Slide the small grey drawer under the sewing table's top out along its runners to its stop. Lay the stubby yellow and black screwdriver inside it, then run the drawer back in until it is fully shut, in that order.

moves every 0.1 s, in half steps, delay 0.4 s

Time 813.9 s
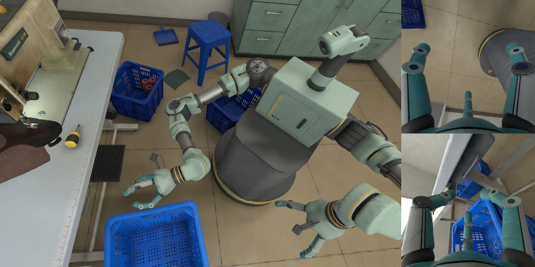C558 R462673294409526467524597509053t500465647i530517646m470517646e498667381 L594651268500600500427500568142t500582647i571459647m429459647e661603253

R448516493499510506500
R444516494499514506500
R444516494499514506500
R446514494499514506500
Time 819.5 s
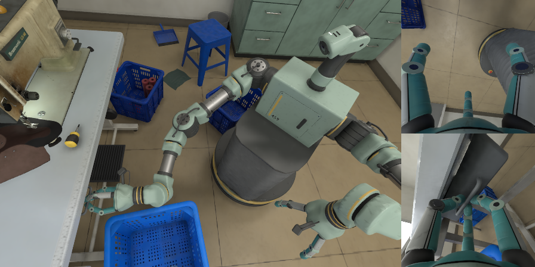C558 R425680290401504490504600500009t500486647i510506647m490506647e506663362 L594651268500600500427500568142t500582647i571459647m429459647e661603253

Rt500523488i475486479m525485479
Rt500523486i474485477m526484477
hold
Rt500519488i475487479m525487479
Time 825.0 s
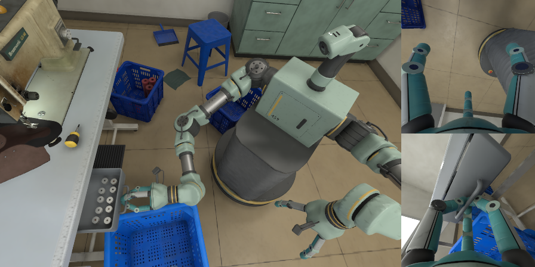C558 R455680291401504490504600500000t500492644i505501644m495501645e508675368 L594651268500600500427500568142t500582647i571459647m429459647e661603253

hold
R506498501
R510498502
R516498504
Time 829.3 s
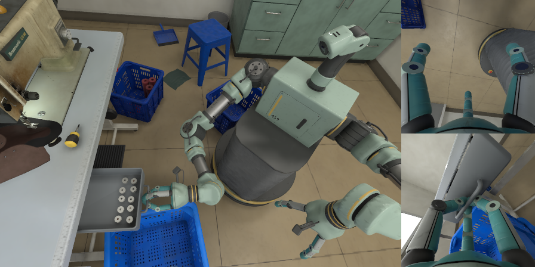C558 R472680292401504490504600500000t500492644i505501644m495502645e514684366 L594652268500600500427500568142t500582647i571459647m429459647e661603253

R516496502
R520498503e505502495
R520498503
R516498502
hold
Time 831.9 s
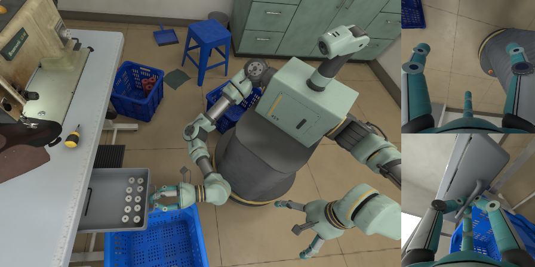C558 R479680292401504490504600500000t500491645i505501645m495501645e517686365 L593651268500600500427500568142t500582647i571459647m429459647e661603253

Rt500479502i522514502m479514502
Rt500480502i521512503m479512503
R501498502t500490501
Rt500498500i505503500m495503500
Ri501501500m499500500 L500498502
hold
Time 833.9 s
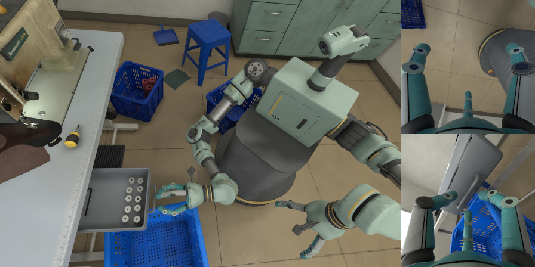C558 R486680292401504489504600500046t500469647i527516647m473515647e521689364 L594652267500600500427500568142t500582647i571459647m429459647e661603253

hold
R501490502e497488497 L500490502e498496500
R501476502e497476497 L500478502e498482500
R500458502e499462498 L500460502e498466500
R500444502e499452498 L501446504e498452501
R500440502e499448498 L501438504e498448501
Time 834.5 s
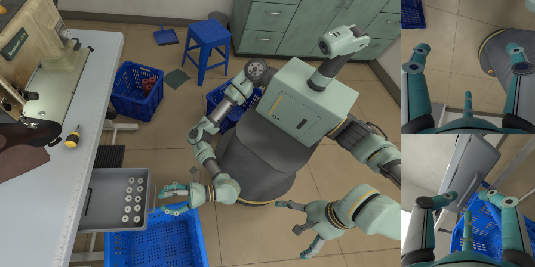C558 R487680292401504490504600500046t500469647i527516647m473515647e522691363 L594651268500600500427500568142t500582647i571459647m429459647e661603253

R501444502e499448498 L501442502e498450501
R500448502e500450498 L500448502e496454499
R500450502e500450500 L500450502e496454499
R500450502e500450500 L500450502e496454499
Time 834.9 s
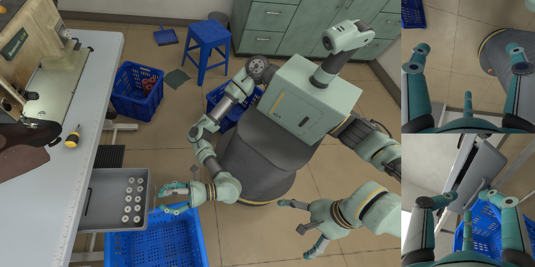C558 R488675292401504490504600500046t500469647i527516647m473515647e522685363 L594646267500600500427500568142t500582647i571459647m429459647e661598253

R501450502e500450500 L500448502e498452500
R501450502e500450500 L500448502e498452500
R501448502e500448500 L501448502e498452500
R500450502e500448500 L501450504e496452499
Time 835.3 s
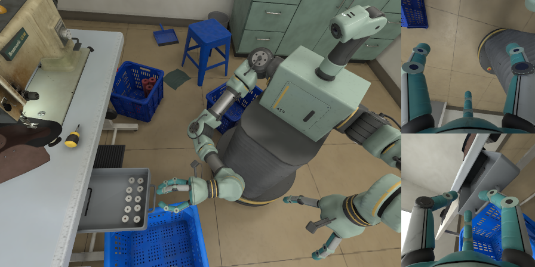C558 R487665292401504490504600500046t500469647i527516647m473515647e522676363 L594636268500600500427500568142t500582647i571459647m429459647e661589253

R500456502e500450500 L501456504e497456497
R500470502e500460502 L500470502e497468497
hold
hold
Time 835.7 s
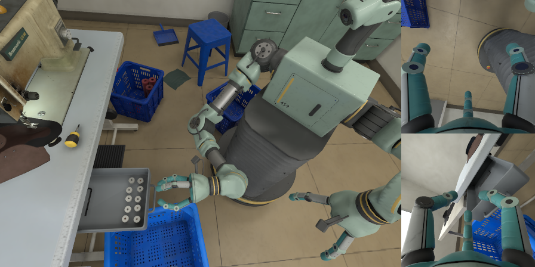C558 R488656292401504490504600500046t500469647i527516647m473515647e522667363 L594627267500600500427500568142t500582647i571459647m429459647e661580253

hold
hold
hold
hold
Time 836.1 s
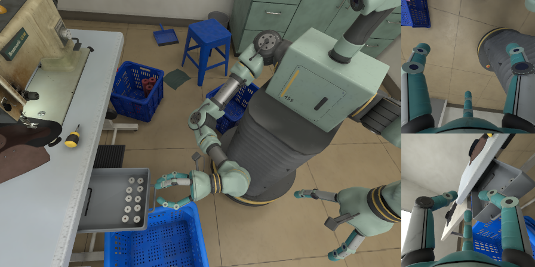C558 R488650292401504490504600500046t500469647i527516647m473515647e522660363 L594622267500600500427500568142t500582647i571459647m429459647e661573253

R499494504t500499500m499501500
R495494505499500498500
R490490508497502495500
R483486510496502491500
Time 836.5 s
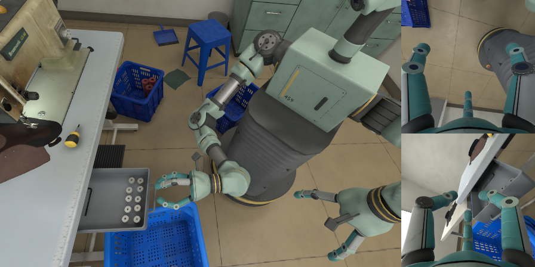C558 R488651292401504490504600500046t500469647i527516647m473515647e522660363 L594622267500600500427500568142t500582647i571459647m429459647e661573253

R478480513495504488500
R471476515493504486500
R464472522490504483500
R456470526489504479500
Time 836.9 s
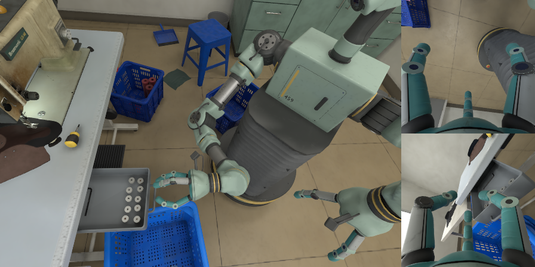C558 R486650293401505490506600499047t500468647i527516647m472516647e522660364 L594622267500600500427500568142t500582647i571459647m429459647e661573253

R449468530487506476500
R444468533488506474500
R435468537488508472500
R428468541487508470500
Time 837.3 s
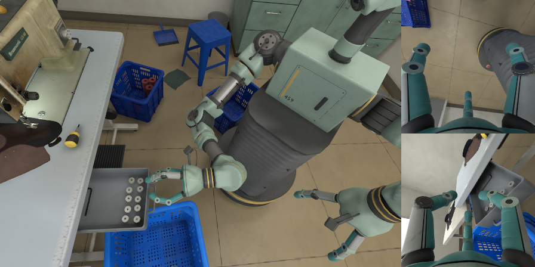C558 R481646296401514492515599495047t500468647i527516647m472516647e520659364 L594622267500600500427500568142t500582647i571459647m429459647e661573253

R420468546485508469500
R417470549484508467500e463462517
R414472552484508467500
R414474554484510465500
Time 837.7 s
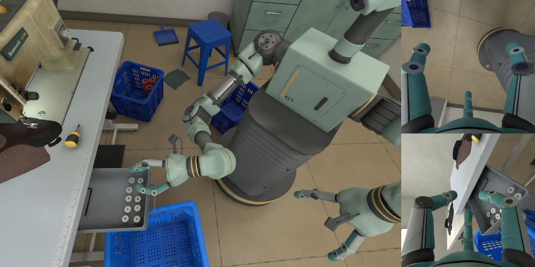C558 R470642301405530494531594487047t500468647i527516647m472516647e516656366 L594622267500600500427500568142t500582647i571459647m429459647e661573253

R413478556484510465500
R411482556482510465500
R411484556482508466500
R413486556482508466500
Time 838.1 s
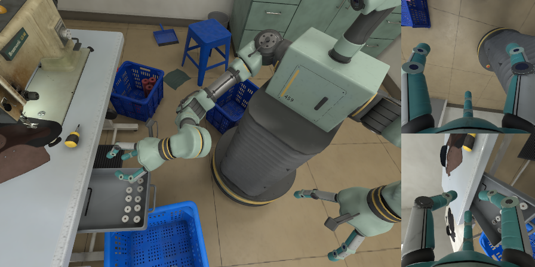C558 R455637310413549495548584476047t500468647i527516647m472516647e510650369 L594622267500600500427500568142t500582647i571459647m429459647e661573253

R420490554484508467500
R427494552486508467500
R432500549487508470500
R437504544487508472500
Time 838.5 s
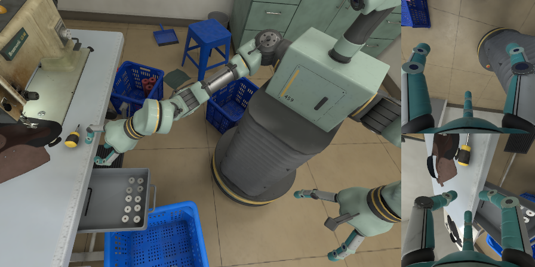C558 R439635319425566494563569465047t500468647i527516647m472516647e504642372 L594622267500600500427500568142t500582647i571459647m429459647e661573253

R447508536486506474500
R455510530487506476500
R463510524488506481500
R468512519490504483500
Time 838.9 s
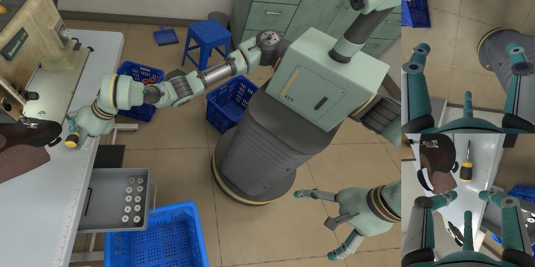C558 R426636328440579491574551456047t500468647i527516647m472516647e498632376 L594622267500600500427500568142t500582647i571459647m429459647e661573253

R476514514493504486500
R482514512495504488500
R488514507496502491500
R492512506
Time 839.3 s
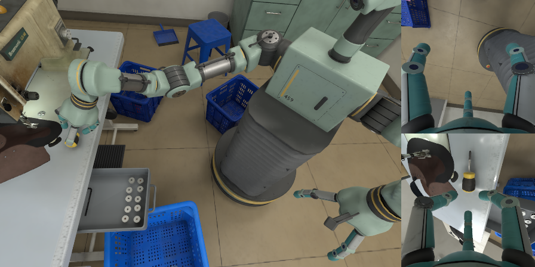C558 R418638332452587487578536450047t500468647i527516647m472516647e494623378 L593621268500600500427500568142t500582647i571459647m429459647e661573253

R497510503499500498500
R500508502 L501498502
R502504500
R504502501
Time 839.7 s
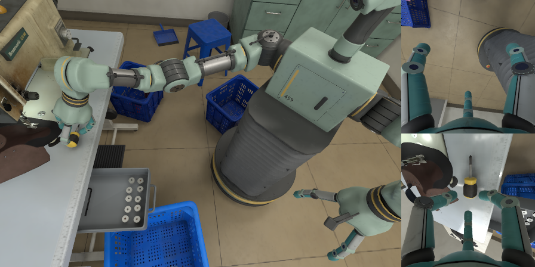C558 R414641334458590485580528447047t500468647i527516647m472516647e493616379 L593621268500600500427500568142t500582647i571459647m429459647e661573253

hold
hold
hold
hold
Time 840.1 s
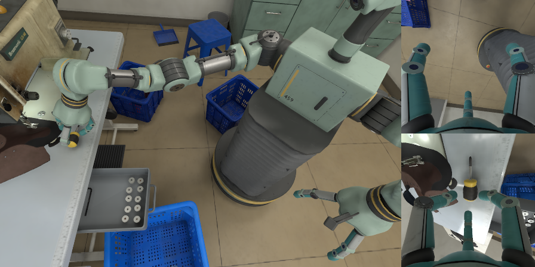C558 R413643334459590485580528447047t500468647i527516647m472516647e493616379 L593622268500600500427500568142t500582647i571459647m429459647e661573253

R504498501
hold
R504502501
R502506500
R500512500
R498516501
R498518501
R498518501
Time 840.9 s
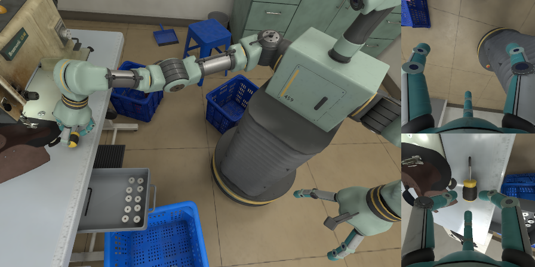C558 R413644334459590485580528447047t500468647i527516647m472516647e493616379 L593622268500600500427500568142t500582647i571459647m429459647e661573253

R498518501
R498516500
R500512500
R500508500
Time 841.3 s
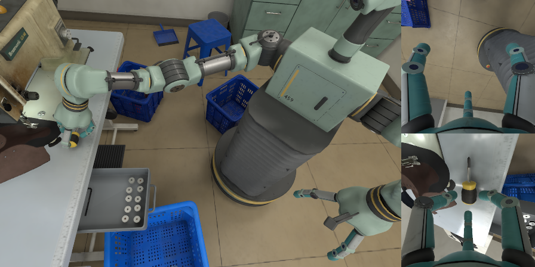C558 R412647334459590485580528447047t500468647i527516647m472516647e493616379 L593622268500600500427500568142t500582647i571459647m429459647e661573253

R502504500
hold
R504498501
hold
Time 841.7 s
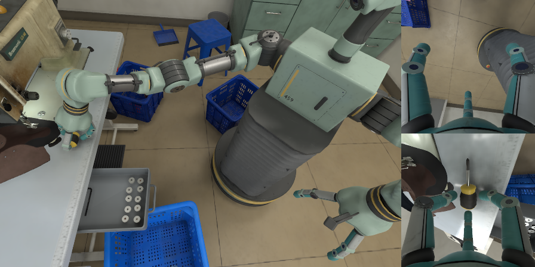C558 R411650333459590485580528447047t500468647i527516647m472516647e493617378 L593622268500600500427500568142t500582647i571459647m429459647e661573253

hold
Ri501500500
hold
hold
